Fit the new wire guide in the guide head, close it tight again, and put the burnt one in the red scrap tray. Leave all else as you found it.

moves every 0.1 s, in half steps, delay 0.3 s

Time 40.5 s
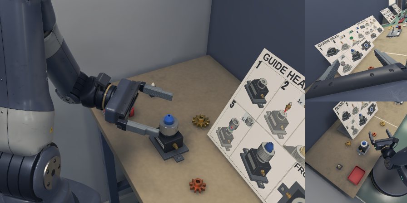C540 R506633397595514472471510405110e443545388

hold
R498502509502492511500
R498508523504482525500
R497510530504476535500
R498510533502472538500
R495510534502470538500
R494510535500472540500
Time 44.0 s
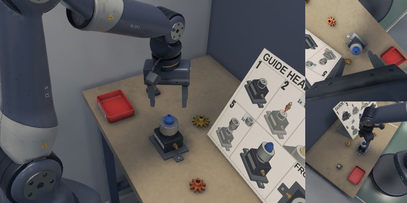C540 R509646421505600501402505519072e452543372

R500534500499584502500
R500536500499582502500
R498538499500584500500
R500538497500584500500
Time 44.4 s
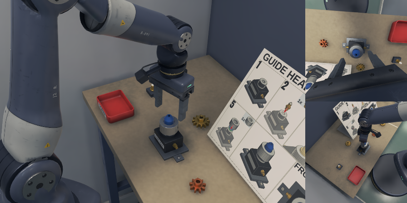C540 R510653421500600500432500573072e458545377

R500536497500582500500
R500534500498578499500
R498530499498570499500
R498518499500542500500
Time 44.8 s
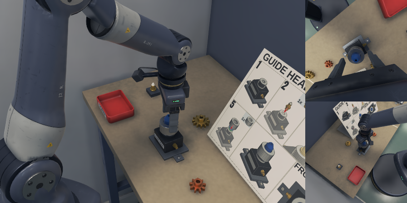C540 R510661420500600500489500599072e462547380

hold
R500500500500502500500
hold
hold
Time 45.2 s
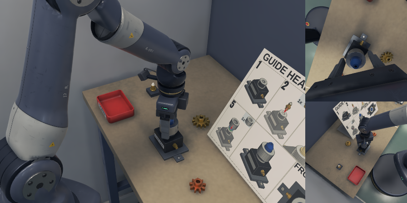C540 R509666420500600500528500596072e465549383

R498498499500500500488
R498498499500500500467
hold
hold
hold
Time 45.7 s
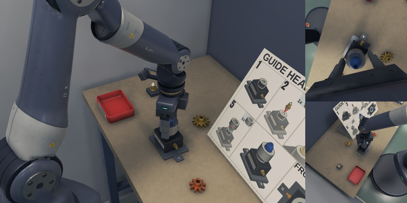C540 R509666421500600500530500596067e465549383

hold
hold
R497498500500492500500
R497498500502454501500
R497498500503410500500
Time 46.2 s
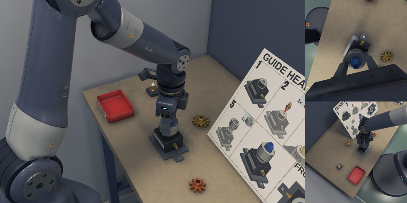C540 R509666420500600500530500596050e465549383

R498498499503390500500
R498498499503388500500
R498498499503388500500
R498498499503388502500
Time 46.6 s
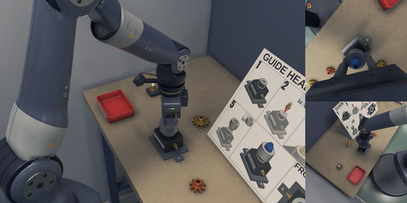C540 R509666421500600499486501599050e465549383

R498498499503390502500
R498498499503390502500
R498498499503390502500
R498498499503390502500
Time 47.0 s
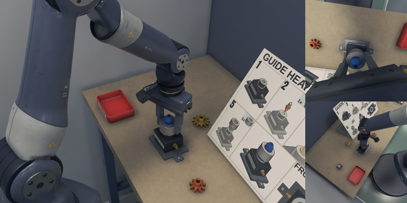C540 R509666421501600499417501555050e465549383

R498498499503390502500
R500498497502390504500
R501498498502390504500
R501498498502390501500
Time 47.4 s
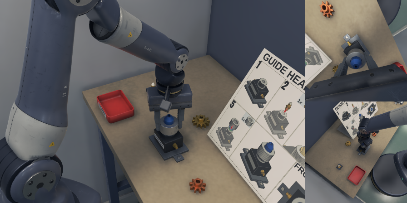C540 R509666421501600499403501475050e464548383

R501498498502390501500
R501498498502390501500
R501498498502388501500
R501498498502396501500
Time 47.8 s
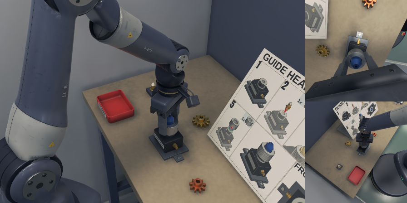C540 R509666421501600500453500412050e464548382

R502498501502426501500
R502498501502460501514
R502498501502482501511
R500500500
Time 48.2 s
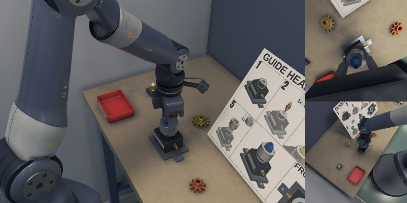C540 R509666420501600500529499404050e464548382

hold
R500500497500508500500
R500500497500548500500
R500498500499588502500
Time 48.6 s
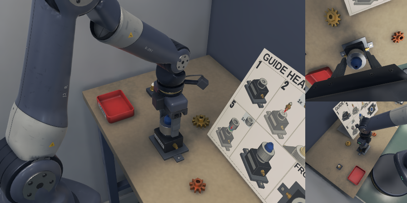C540 R509666421500600500541500409061e464548382

R500498500499608502500
R500500500500610500500
R498500499498610499500
R498500499497610500500
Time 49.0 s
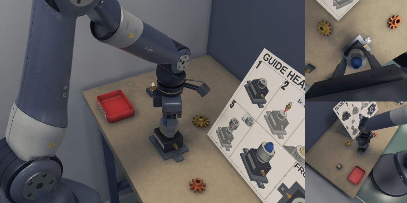C540 R509666421500600500497500400061e465548382

R500500500499610502500
R500498500499612502500
R500498500500612500500
R500500500498610499500
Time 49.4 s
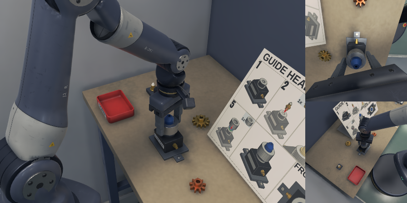C540 R509666421500600500424500435061e464548382

R500500497499610502500
R498500499499610502500
R500498500497610500500
R500498500498610499500
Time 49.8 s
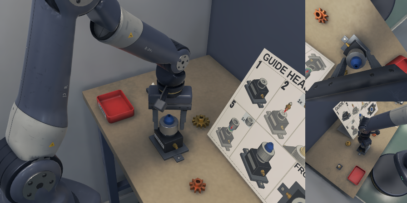C540 R509666421500600500401500513061e464548382

R500500500500610500500
R498500499500610500500
R500500497499610502500
R500498500499610502500
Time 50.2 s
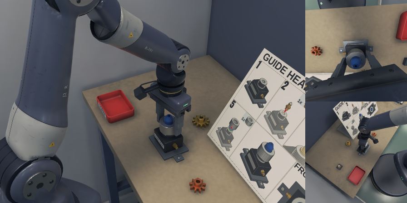C540 R509666421500600500443500582061e464548382

R500500500500610500500
R500500500498612499500
R500498497497610500500
R498498499499610502500
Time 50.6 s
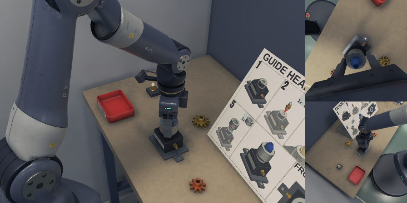C540 R509666421500600500513500599061e465548382

R500500500500608500500
R500500500498606499500
R500500500498590499500
R500498500500564500478
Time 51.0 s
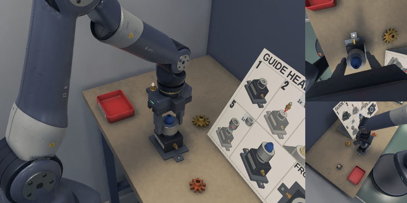C540 R509666421500600500588500548061e465548382

R498498499500534500500
R500500497500510500500
hold
R500500500500492500500
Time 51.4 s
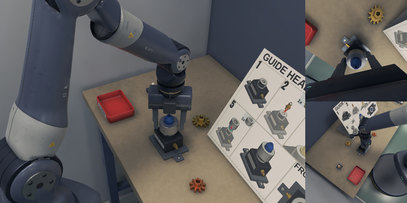C540 R509666421500600500600500491056e465548382

R500500500500454500500
R500500500502412501500
R500500500502392501500
R501500498502388501500
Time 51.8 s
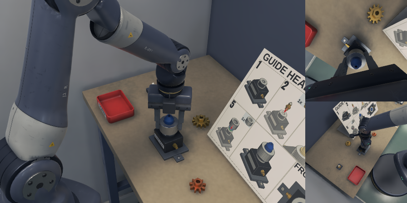C540 R509666421500600500600500496050e464548382

R501500498503388500500
R501500498503392500500
R500500500503392500500
R500500500503390500500
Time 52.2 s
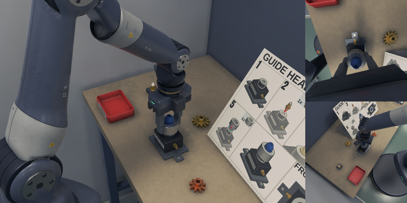C540 R509666421500600500579500561050e464548382

R500500500503388500500
R500500500503390500500
R500500500504392501500
R500500500504390501500
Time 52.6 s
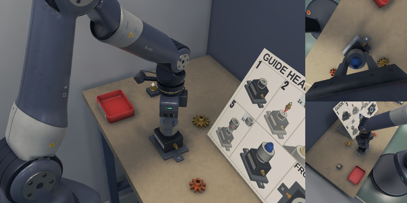C540 R509666420500600499508501600050e464548383

R500500500504388501500
R500500500503390502500
R500500500502390501500
R500500500502388501500
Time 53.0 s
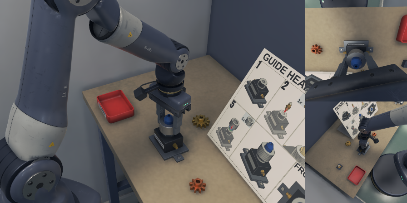C540 R509666420501600499424501565050e464548382

R500500500502390501500
R500500500502390501500
R500500500502390501500
R500500500502388501500
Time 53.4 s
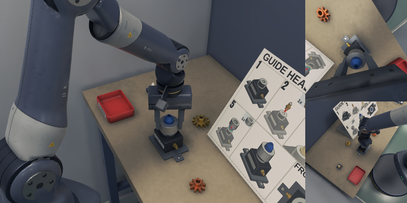C540 R509666420501600500400501498050e464548382

R500500500502390501500
R500500500500390500500
R500500500501390498500
R500500500503394500500
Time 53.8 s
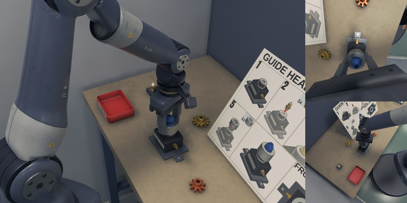C540 R509666420500600500443500418050e464548382

R500500500503412500500
R500500500503436500500
R500500500502466501500
R500500500502490501500
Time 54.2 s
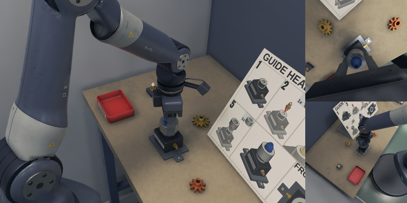C540 R509666420500600499511499401050e464548382

hold
hold
R500500500502500501514
R500500500502500501511
hold
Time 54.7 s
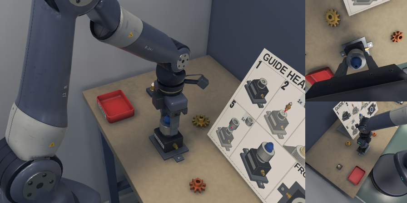C540 R509666421500600499540499408050e464548382

hold
R498500499500524500500
R498500499500568500500
R498498499500600500500
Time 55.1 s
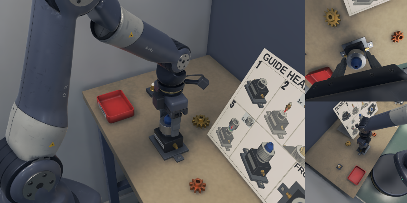C540 R509666421500600500540500408061e465548382

R500498500500612500500
R500500500499612502500
R500500497497608500500
R500500497497610500500
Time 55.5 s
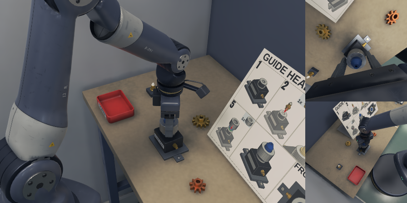C540 R509666421500600500486500401061e464548382

R500498500500610500500
R500500500500612500500
R498500499499610502500
R498500499499612502500
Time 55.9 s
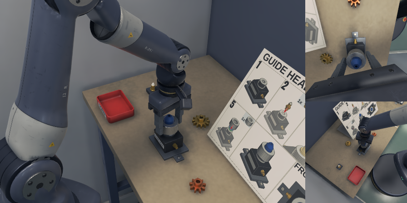C540 R509666420500600500424500435061e464548382

R500498500497610500500
R500498500497610500500
R500500500500610500500
R500500500500608500500
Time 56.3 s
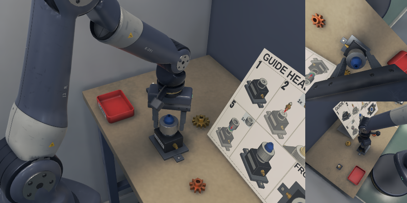C540 R509666420500600500403500524061e464548382

R500500497499610502500
R498500499499612502500
R500498500498612499500
R500498500498612499500
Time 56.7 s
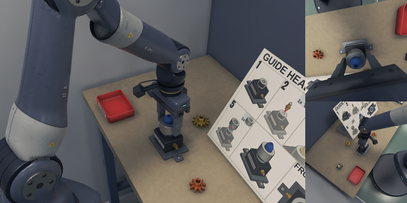C540 R509666421500600500452500588061e464548382

R500500500499610502500
R500500500499612502500
R500500500500610500500
R498498499498610499500
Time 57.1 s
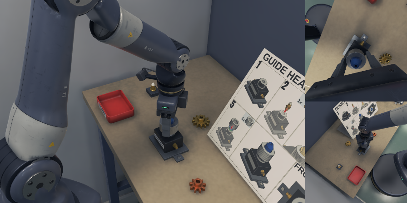C540 R509666421500600500523500597061e464548382

R500498497498612499500
R500500500500598500500
R500500500500576500500
R500500500500548500478
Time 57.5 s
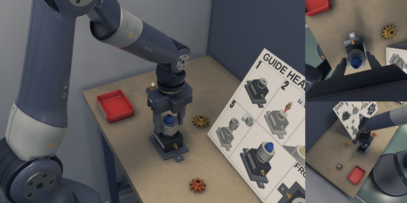C540 R509666421500600500588500548061e464548382

R498498499500520500500
hold
R500500497500500500500
hold
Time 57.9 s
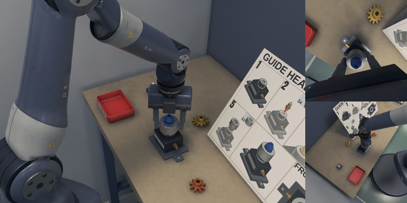C540 R509666421500600500600500490054e464548382

hold
R500500497500474500500
R500500497500430500500
R501500498500400500500
R501500498500390500500
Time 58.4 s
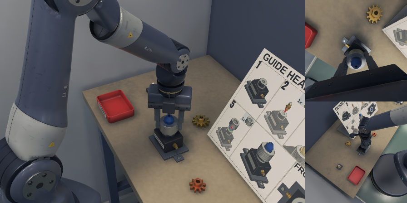C540 R509666421500600500600500492050e464548382

R501500498503388500500
R501500498503388500500
R501500498503388500500
R501500498503388500500
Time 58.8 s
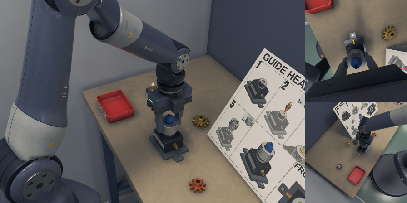C540 R509666421500600500580500560050e464548382

R501500498503388500500
R502500501503388500500
R502500501504388501500
R502500501504388501500
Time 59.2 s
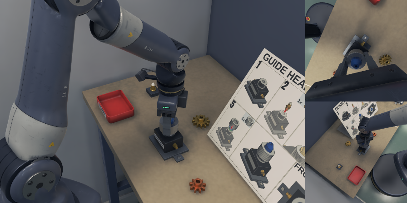C540 R509666420500600499509501600050e464548382

R502498501504390501500
R502498501503388502500
R502498501503388502500
R502498501503386502500
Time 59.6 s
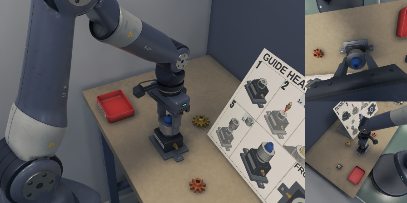C540 R509666420501600499432501573050e464548382

R502498501503390502500
R499498502503390502500
R499498502502390501500
R499498502502388501500
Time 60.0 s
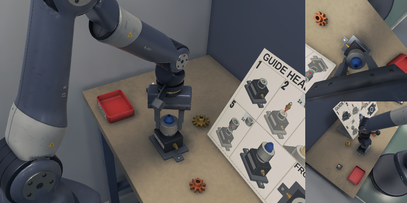C540 R509666420501600499400501498050e464548382

R499498502502388501500
R499498502502390501500
R499498502502388501500
R499498502502388501500
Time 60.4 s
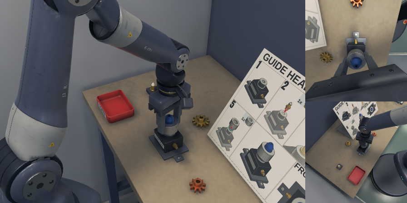C540 R509666420501600500434500425050e464548382

R498498499502402501500
R498498499502424501500
R498498499500450503500
R498498499500478503500
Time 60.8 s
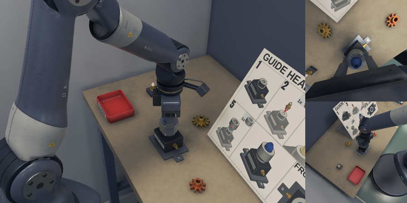C540 R509665421501600500511499401050e464548382

hold
hold
hold
hold
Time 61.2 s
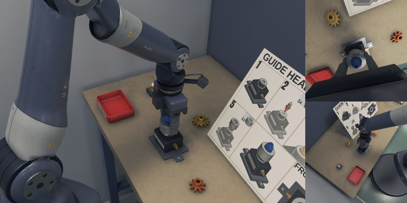C540 R509665421501600499541499409050e464548382

R498498499502500501515
R498498499502500501511
hold
R500500500
R500500500500526503500
R500500500499570502500
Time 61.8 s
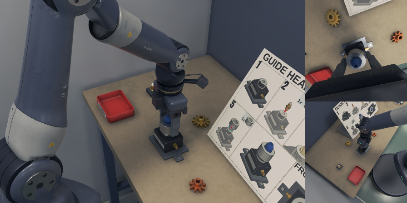C540 R509665420501600500541500409061e464548382

R500500500498600499500
R500500500498610499500
R498498499500610500500
R498498499499610502500
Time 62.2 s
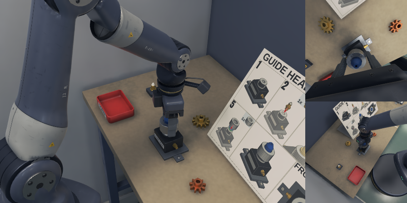C540 R509665421500600500517500402061e464548382

R501500498499612502500
R501500498500610500500
R500500500498610499500
R498500499497610500500
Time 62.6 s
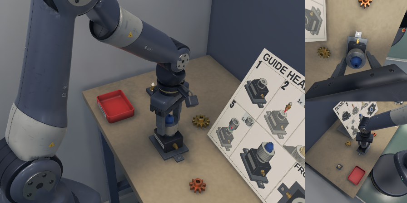C540 R509665421500600500439500421061e464548382

R498500499499610502500
R500498500500610500500
R500498500500612500500
R500500500499612502500
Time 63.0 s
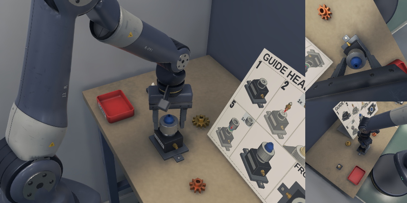C540 R509666421500600500400500503061e464548382

R498500499499610502500
R500500500497610500500
R500498500498610499500
R501498498500612500500
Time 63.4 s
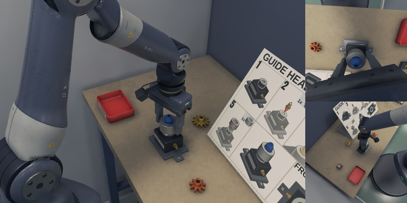C540 R509666421500600500435500576061e464548382

R500500497500610500500
R498500499499612502500
R500500500499610502500
R500498500498612499500
